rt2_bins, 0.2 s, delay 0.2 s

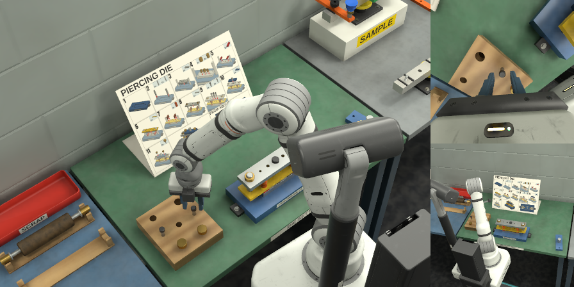R 404 223 88, 0 0 -100, -65 -76 0, 35. Base. Camera -519 674 1556, 56 -33 -76, -55 -83 -5

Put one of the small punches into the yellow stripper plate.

0 128 128 127 128 128 128 235 128 128 128
